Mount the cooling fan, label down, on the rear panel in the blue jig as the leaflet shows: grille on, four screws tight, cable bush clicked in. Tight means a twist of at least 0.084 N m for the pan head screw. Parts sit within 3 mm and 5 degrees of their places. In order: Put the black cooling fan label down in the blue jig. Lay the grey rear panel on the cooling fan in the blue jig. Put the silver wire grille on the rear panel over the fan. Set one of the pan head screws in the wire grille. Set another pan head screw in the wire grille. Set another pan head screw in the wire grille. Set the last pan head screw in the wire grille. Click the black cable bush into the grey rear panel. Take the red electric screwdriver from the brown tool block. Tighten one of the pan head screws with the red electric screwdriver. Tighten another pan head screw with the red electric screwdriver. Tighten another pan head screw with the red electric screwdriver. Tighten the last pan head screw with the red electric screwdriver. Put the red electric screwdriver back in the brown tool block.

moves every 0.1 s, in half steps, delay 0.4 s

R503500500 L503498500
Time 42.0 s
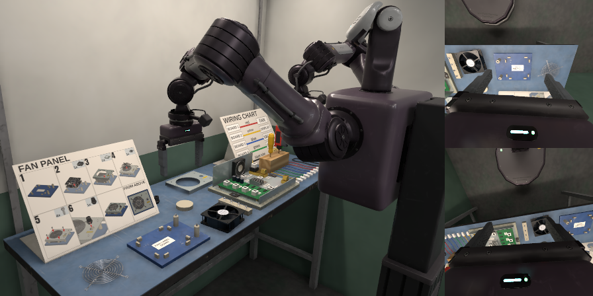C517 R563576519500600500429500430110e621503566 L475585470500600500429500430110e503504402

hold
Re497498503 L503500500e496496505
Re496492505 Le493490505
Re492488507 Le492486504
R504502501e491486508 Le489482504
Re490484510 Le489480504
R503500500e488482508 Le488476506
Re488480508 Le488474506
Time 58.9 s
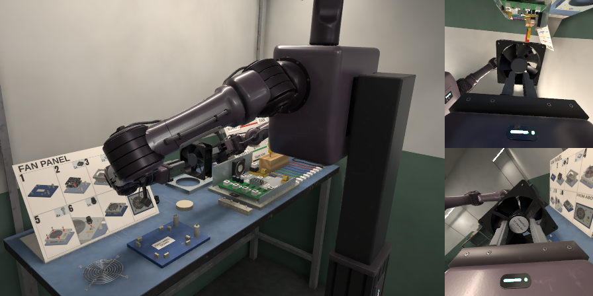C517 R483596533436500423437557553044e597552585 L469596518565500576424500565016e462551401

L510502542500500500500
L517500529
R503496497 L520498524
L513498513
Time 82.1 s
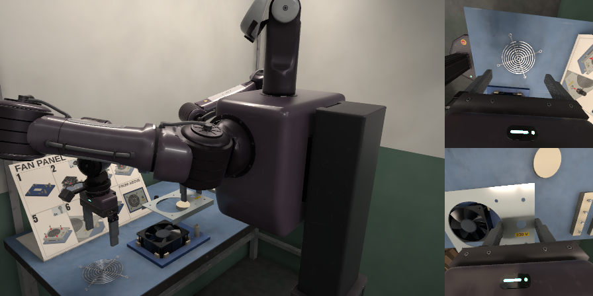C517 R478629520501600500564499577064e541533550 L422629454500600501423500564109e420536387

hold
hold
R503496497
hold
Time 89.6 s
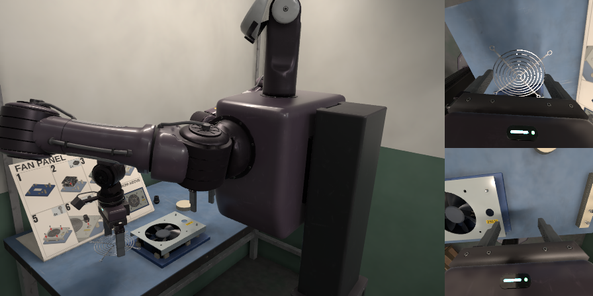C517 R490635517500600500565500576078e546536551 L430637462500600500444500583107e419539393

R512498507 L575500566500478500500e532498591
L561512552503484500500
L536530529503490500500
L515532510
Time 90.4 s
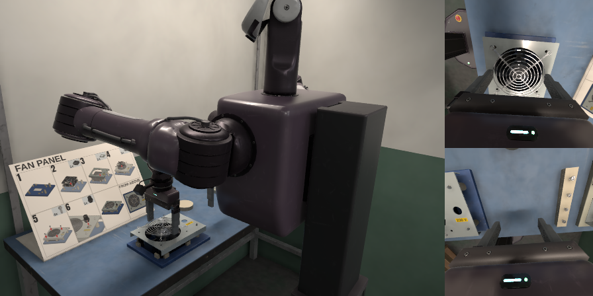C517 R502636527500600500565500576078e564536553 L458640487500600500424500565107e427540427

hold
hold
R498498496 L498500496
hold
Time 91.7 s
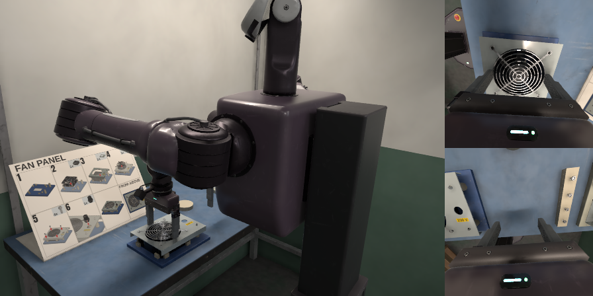C517 R502636527500600500565500576078e563536553 L458643487500600500424500565107e427542428

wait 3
L500500497500500500514
hold
R513500506 L500498497
R532504521 L501492498
R557508538502498501500 L501484498
R576510552 L500474497
R587512558 L483468489
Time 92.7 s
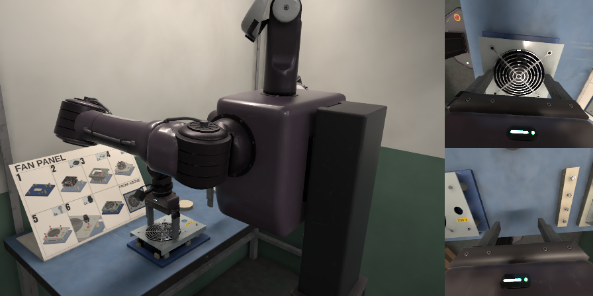C517 R502636527500600500565500576078e563536553 L458643487500600500424500565107e427543428

R587514561 L455470476
R569524548 L431480465e480480448
R540538527 L416494458e480486442
R520536511 L410502455e483492445
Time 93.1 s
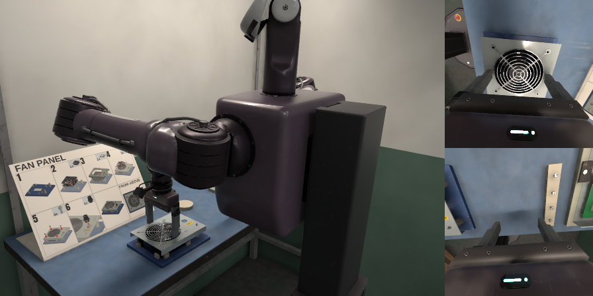C517 R513638535500600500564500577078e579539552 L458640487500600500424500565110e427541427

R506516502 L410506455
L413506455
L414504456
L414502456
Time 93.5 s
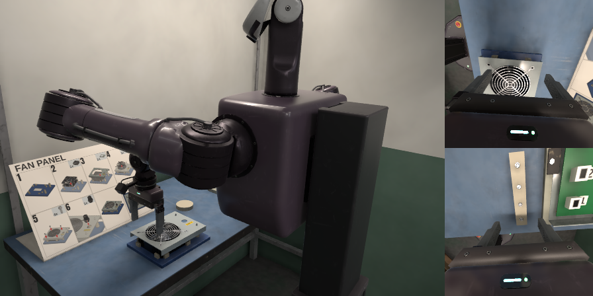C517 R528644545499600500564500577078e595545548 L445636481500600500424500565110e423537416

L414504456
L412504457e497500472
L412504457e499496476
L425504462
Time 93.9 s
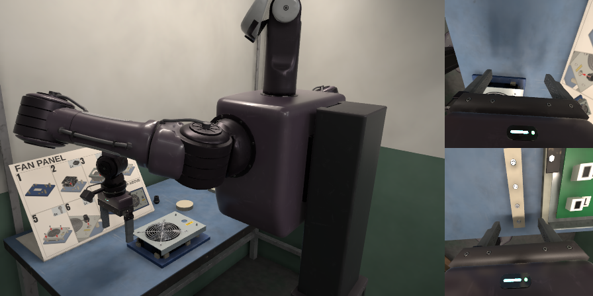C517 R529646546500600500564500577078e596545548 L425637471500600500424500565110e420537404

L444504470
L467500481
L486498491
hold
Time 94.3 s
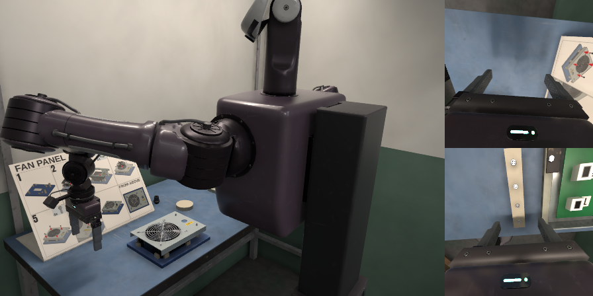C517 R529646546500600500564500577078e596545548 L405638462500600500424500565110e419537397

hold
hold
hold
L503500497
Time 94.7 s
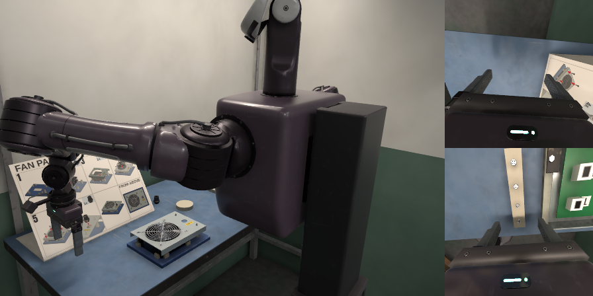C517 R529646546500600500564500577078e596546548 L397639458500600500424500565110e419537395

hold
hold
hold
R501514498500500500460e491508505
R500528500500500500460e487514507
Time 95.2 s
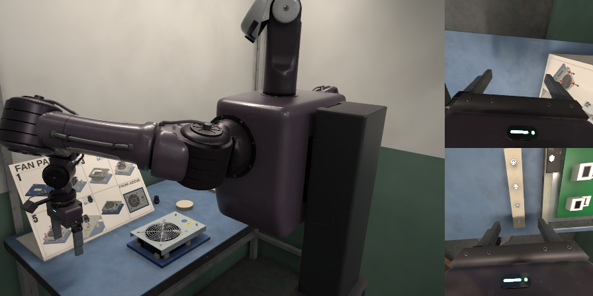C517 R529646546500600500564500577078e596546548 L397639458500600500424500565110e419537395

R501520498500500500460e491508505
Re495502503
R501498498500502500460
R501500498500502500461 L503500497
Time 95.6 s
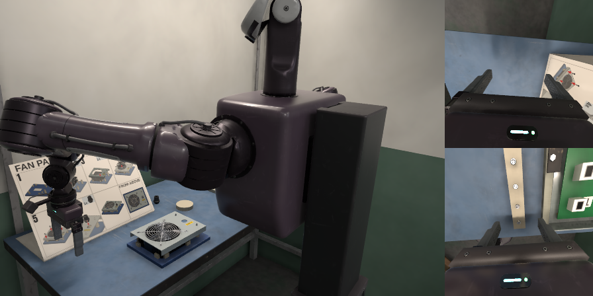C517 R529648546500600500564500577078e596546548 L397639458500600500424500565110e419537395

hold
hold
hold
L501498498
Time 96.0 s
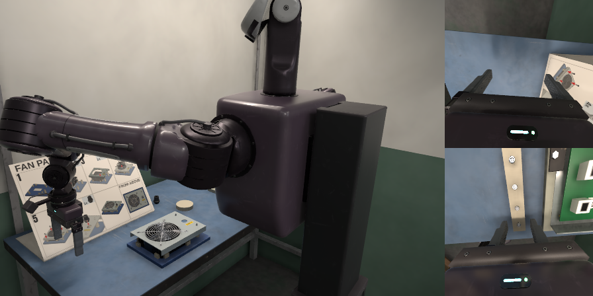C517 R529650546500600500565500576040e595547548 L397639458500600500424500565110e419537395

hold
hold
R501498498500498500478
hold
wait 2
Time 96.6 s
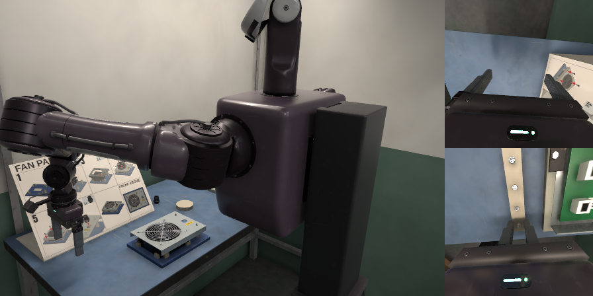C517 R528650546500600500565500576022e595547548 L397639458500600500424500565110e419537395

hold
hold
hold
R501494498 L501500498502500501460
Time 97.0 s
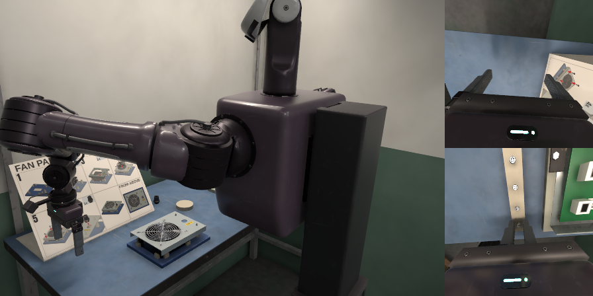C517 R529650546500600500564500577009e595547548 L397639458500600500424500565110e419537395

R501492498 L501500498502500501460
R500490497 L503498497500500500460
R500490497
R501490498 L501498498500500500460
R500486497 L501498498500500500460
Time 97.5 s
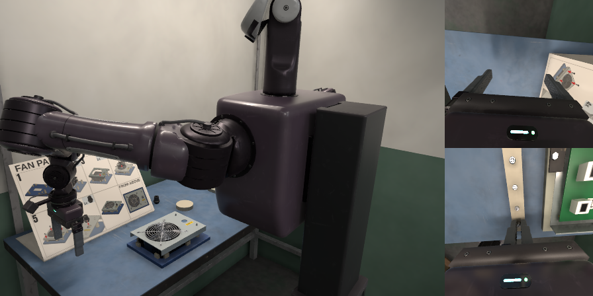C517 R529649546500600500564500577008e595547548 L397639458500600500424500565110e419537394

R490468490 L501498498500500500468
R477454481
R451462462 L500500497
R426478448
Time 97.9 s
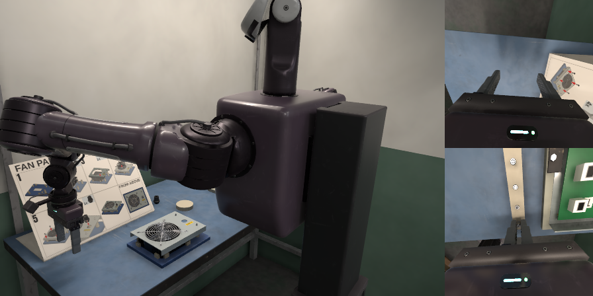C517 R528648546500600500564500577008e595547548 L397639458500600500424500565070e419537394

R416488442
R415490439e390486519
R418488439e392484510
R417488440e391488501
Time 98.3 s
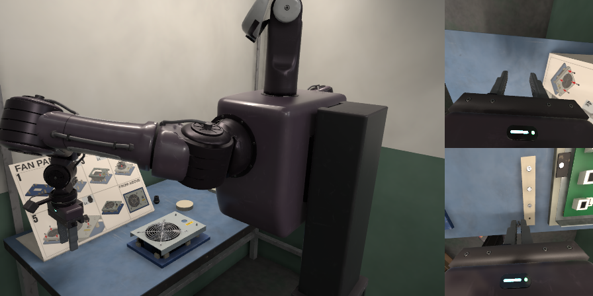C517 R520640540500600500564500577008e591545550 L397639458500600500424500565045e419537395

R417488440e388494492
R417490440e396496485
R417490440e395486474
R416488442e397478465
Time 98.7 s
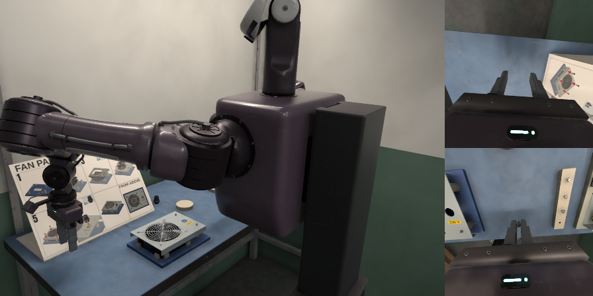C517 R501638528500600500564500577008e567542554 L397639458500600500424500565045e419537395

R416488442e402484459
R419490442e410498455
R420490440e415492449
R419490442e417480438
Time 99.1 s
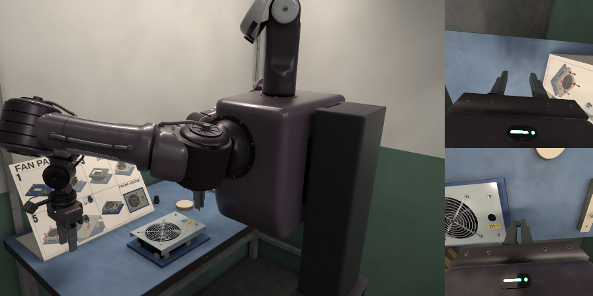C517 R483636515500600500564500577008e544540551 L397639458500600500424500565045e419537394

R417488443e422490434
R419488442e429500432
R420492443
R426500448
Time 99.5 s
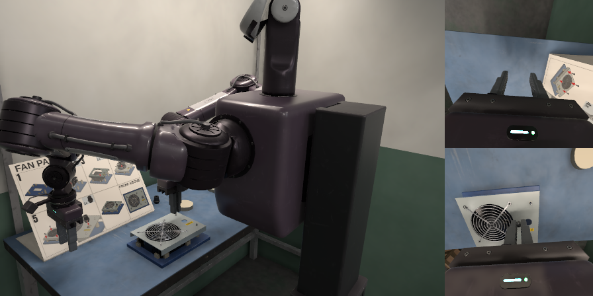C517 R464634502500600500564500577008e523537540 L397639458500600500424500565045e419537394

R449518464
R474532481
R494524495
R503508500
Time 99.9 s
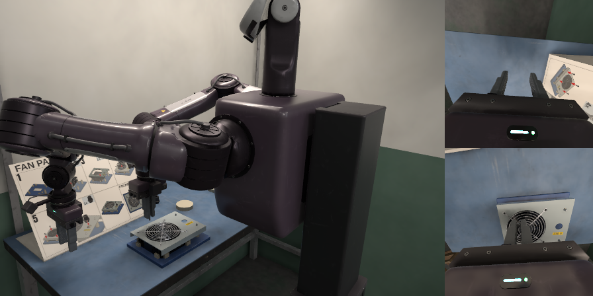C517 R445632489501600500564499577008e507535525 L397639458500600500424500565045e419537394

hold
hold
hold
hold
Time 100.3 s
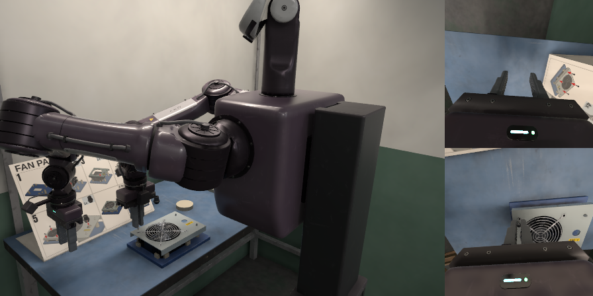C517 R439637485500600500564500577008e501540517 L397639458500600500424500565045e419537394

R503498503
R505498504
hold
hold
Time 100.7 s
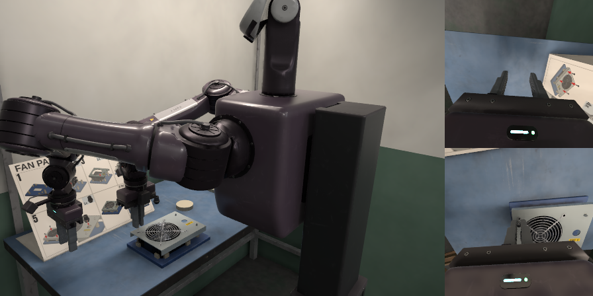C517 R440637485500600500564500577008e501540517 L397639458500600500424500565045e419537394

hold
R503506500
R501512498500502500500
R501512498
R503510500
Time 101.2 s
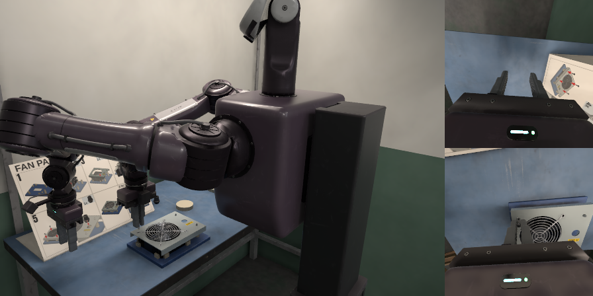C517 R440637486500600500564500577008e501540517 L397639458500600500424500565045e419537394

R503506503
R503504503
hold
hold
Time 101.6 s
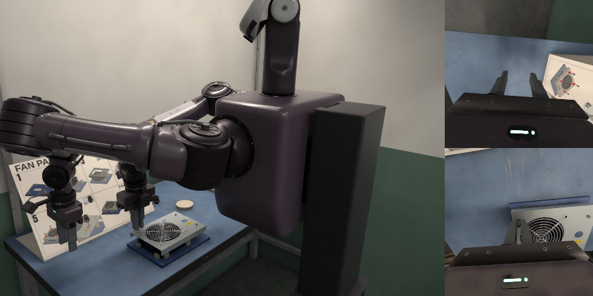C517 R439640485500600500565500576008e500541517 L397639458500600500424500565045e419537394

R503500503
R505498504
hold
hold
R503496500
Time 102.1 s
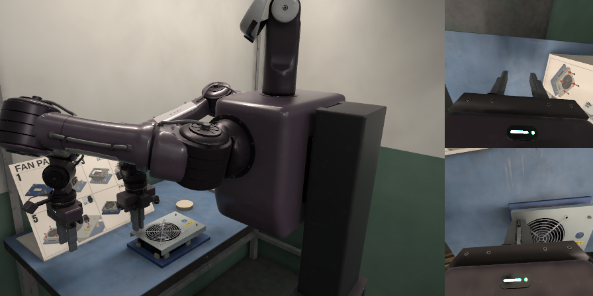C517 R439640485500600500564500576008e500542517 L397639458500600500424500565045e419537395

hold
R503500500
R504504501
R504504501
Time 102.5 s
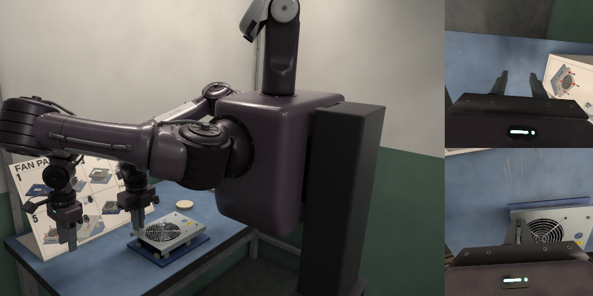C517 R440640486500600500565500576008e501542517 L397639458500600500424500565045e419537394

hold
hold
R503502500
R503504500
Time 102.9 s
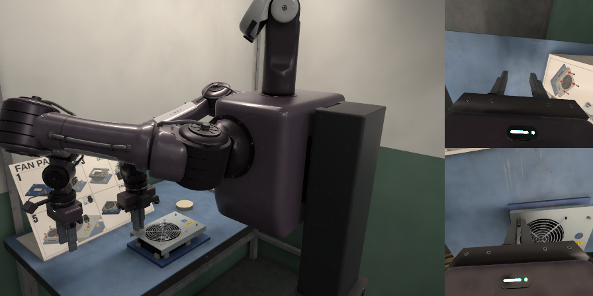C517 R440641486500600500565500576008e501542517 L397639458500600500424500565045e419537394

hold
hold
R503500500
R503496500
R503496500499500502500
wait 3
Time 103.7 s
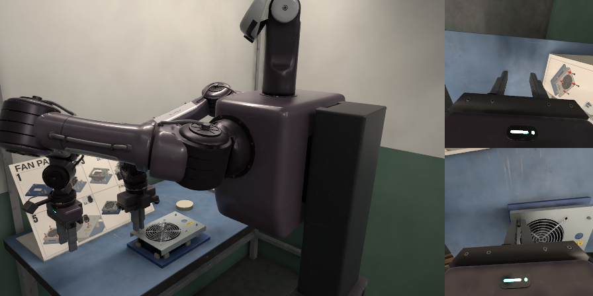C517 R440641486500600500565500576008e501542517 L397639458500600500424500565045e419537395

R503500500
R503504500
R503504500
R503504500
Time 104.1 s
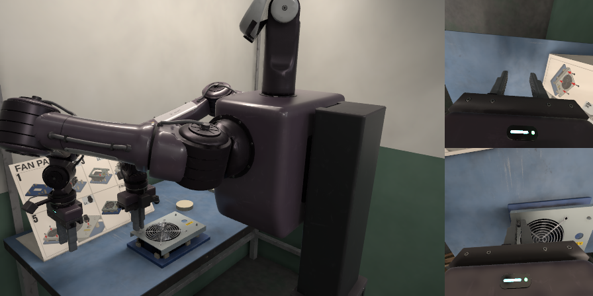C517 R440640486500600500565501576008e501542518 L397639458500600500424500565045e419537394

hold
hold
R503500500
R503496500
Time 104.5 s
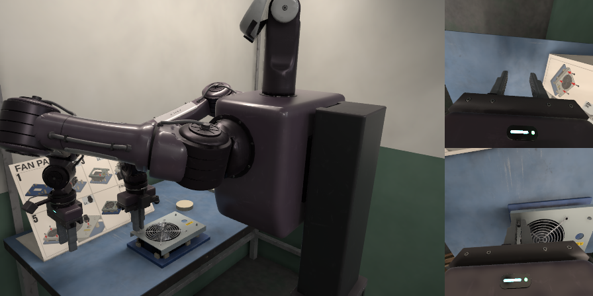C517 R439641486500600500565500576008e501542517 L397639458500600500424500565045e419537394

hold
R506496499
R506498499500498500500
hold
R503500500500500500500
R503502500
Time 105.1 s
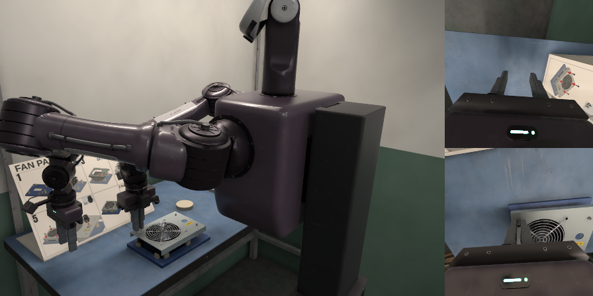C517 R439640486500600500565500576008e501542517 L397639458500600500424500565045e419537394

R503504500
R503504500
hold
hold
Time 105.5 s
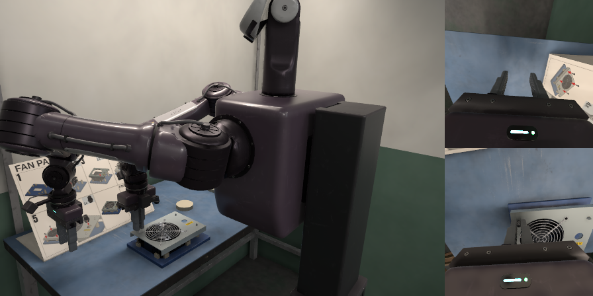C517 R440640486500600500564500577008e501542517 L397639458500600500424500565045e419537394

R503500500
R503496500
hold
R502496501
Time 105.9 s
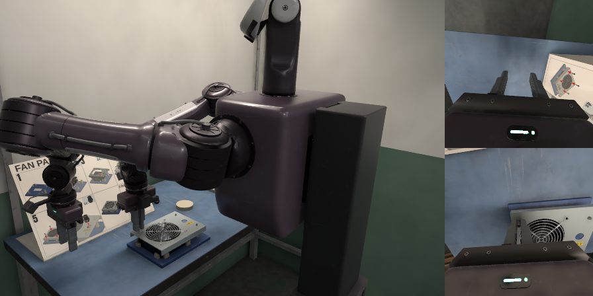C517 R440641486500600500564500577008e501542517 L397639458500600500424500565045e419537394

hold
hold
R503502500
R503504500
R503504500
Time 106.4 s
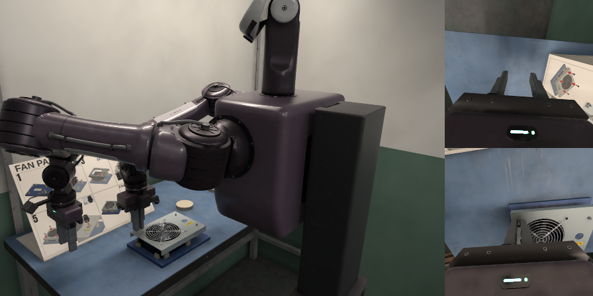C517 R439640486500600500564500577008e501542517 L397639458500600500424500565045e419537394

R503504500
hold
hold
R503500500
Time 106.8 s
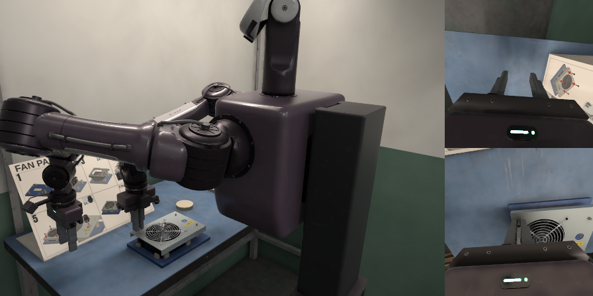C517 R439641486500600500564500577008e501542517 L397639458500600500424500565045e419537394

R503496500
R502496501
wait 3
R503500503
R503502503
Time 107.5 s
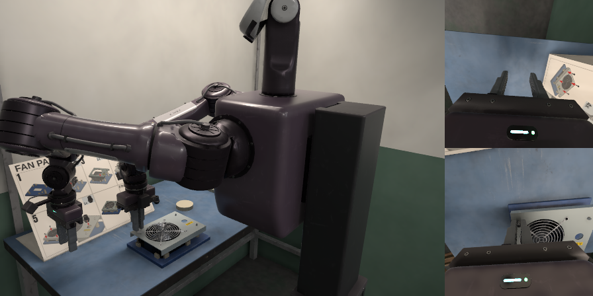C517 R439640486500600500564500577008e501542517 L397639458500600500424500565045e419537394

R503504500
R503504500
hold
hold
R503500500
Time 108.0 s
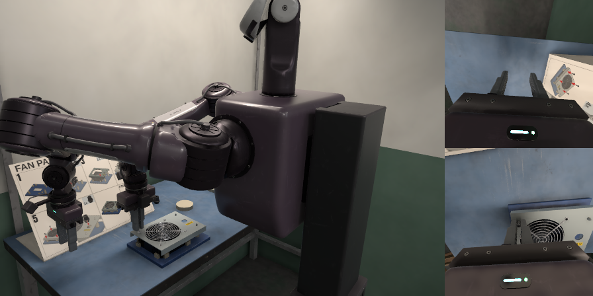C517 R439641486500600500564500577008e501542517 L397639458500600500424500565045e419537394

R503496500500502500500
R504496498
R504496495
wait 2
R501500498
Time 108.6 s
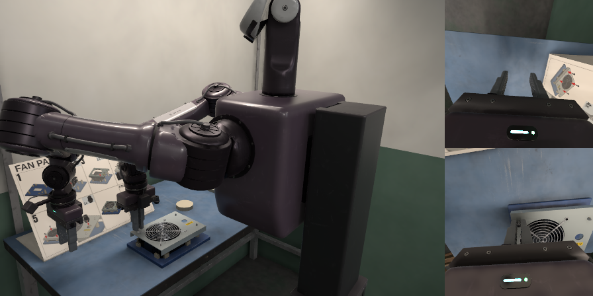C517 R439640486500600500565500576008e501542517 L397639458500600500424500565045e419537395

R503504500
hold
R503504500
hold
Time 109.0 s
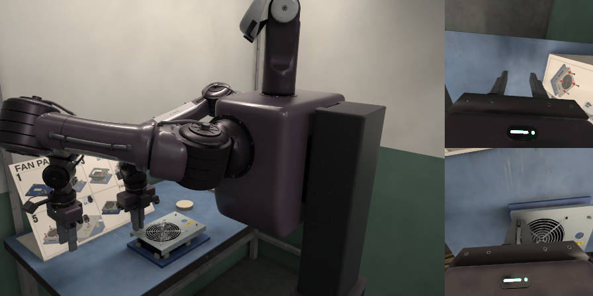C517 R439640486500600500565500576008e501542517 L397639458500600500424500565045e419537394

hold
R503500500
R503496500500498500500
hold
R500496500
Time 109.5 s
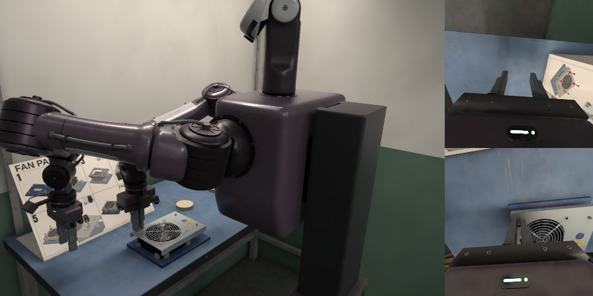C517 R439641486500600500565500576008e500542517 L397639458500600500424500565045e419537394

hold
hold
R500500500
R500502500
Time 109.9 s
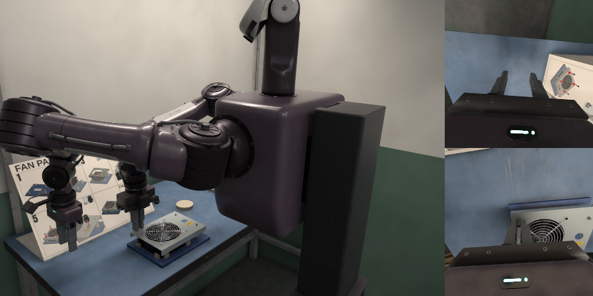C517 R439640486500600500564500577008e500542517 L397639458500600500424500565045e419537394

R500504500
R500506500
hold
hold
R500500500
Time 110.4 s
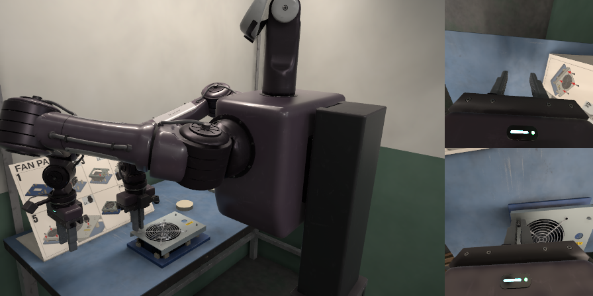C517 R439641486501600500564499577008e500542516 L397639458500600500424500565045e419537394

R501496498
hold
R503496497
hold
hold
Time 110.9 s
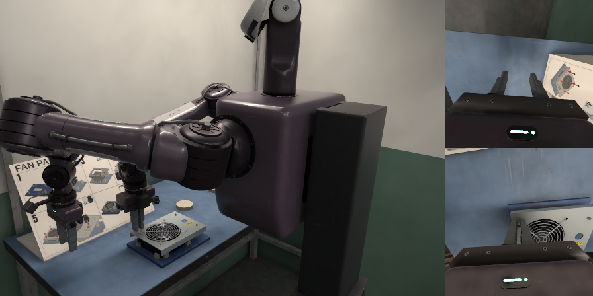C517 R439641486501600500564499577008e500542516 L397639458500600500424500565045e419537395

R501500498
R501502498
R501504498
R501504498
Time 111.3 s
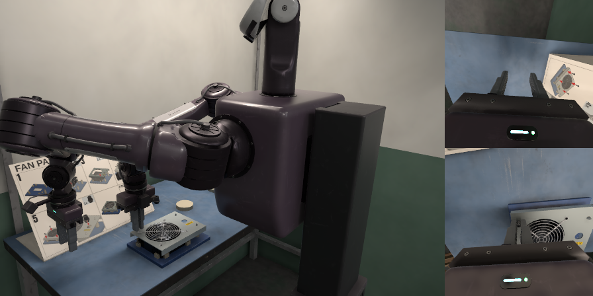C517 R439640486501600500564499577008e500542516 L397639458500600500424500565045e419537394

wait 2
R501500498499500502500
R501496498
hold
R500496500
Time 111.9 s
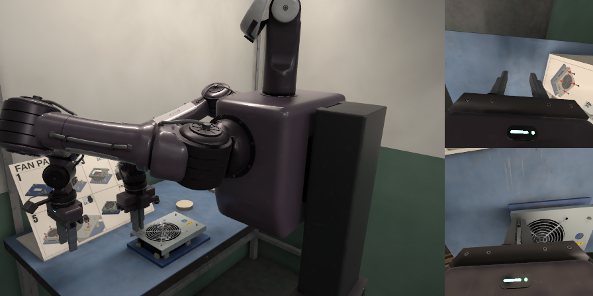C517 R439641486500600500564499577008e500542516 L397639458500600500424500565045e419537394

hold
hold
R500500500
R500502500
R500504500
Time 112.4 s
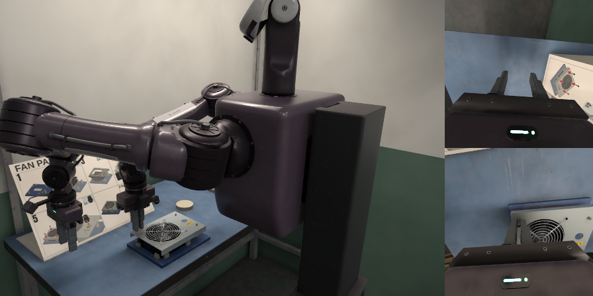C517 R439640486500600500564500577008e500542517 L397639458500600500424500565045e419537394

R500504500
hold
hold
R500500500
R500496500
R500496500500502503500
R497496500
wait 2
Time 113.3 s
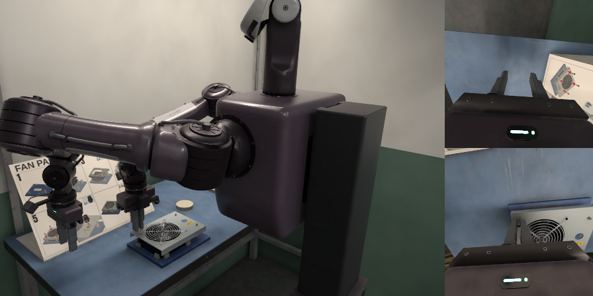C517 R439641486501600500564500577008e500542516 L397639458500600500424500565045e419537395

R500500500
R500502500
R500502500
R498504499
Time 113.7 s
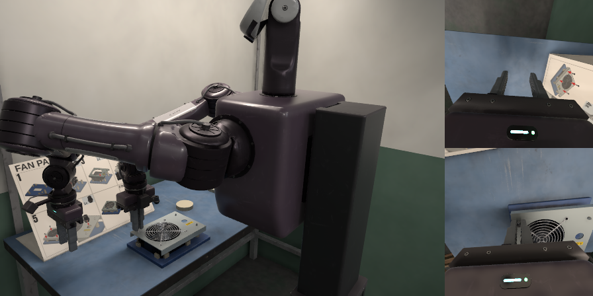C517 R439640486500600500565500576008e500542516 L397639458500600500424500565045e419537394

hold
hold
R500500500499498502500
R501496498
hold
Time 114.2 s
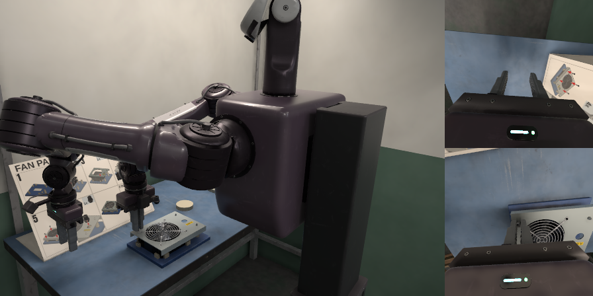C517 R439641486500600500565500576008e500542516 L397639458500600500424500565045e419537394

hold
R501496498
hold
R501500498
